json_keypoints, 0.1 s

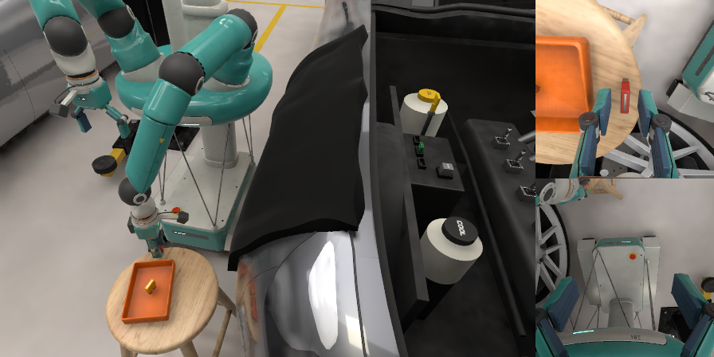R 436 -45 490, 0 0 -100, 0 -100 0, 96. L 542 70 184, 0 0 -100, -95 -31 0, 30. Camera 985 483 952, -71 -15 -69, -21 98 1
{"right": {"points": [436.1, -45.2, 610.0, 436.0, 12.9, 490.0, 436.0, -103.1, 490.0]}, "left": {"points": [542.1, 69.8, 304.4, 518.5, 62.1, 184.4, 566.0, 77.5, 184.4]}}

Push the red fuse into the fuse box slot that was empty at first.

{"right": {"points": [436.2, -45.1, 609.9, 436.1, 13.0, 489.9, 436.1, -103.0, 489.9]}, "left": {"points": [542.3, 69.7, 304.4, 533.0, 66.6, 184.4, 552.0, 72.8, 184.4]}}
